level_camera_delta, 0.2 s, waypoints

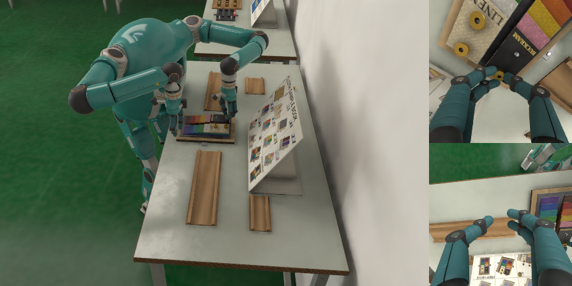R -135 815 1059, 1 100 0, 11 0 99, 23, tips 0 -21 145, 12 19 146, -12 20 147. L 64 903 1279, 0 100 0, -52 0 85, 6, tips 0 13 145, 12 -14 146, -12 -7 144. Base. Camera 1813, 1 64 77, 100 -1 0

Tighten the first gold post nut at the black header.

R500500500500500500501t500500500i500501500m500500500 L499500499500500500494t500480490i500520492m500508497 B500500500
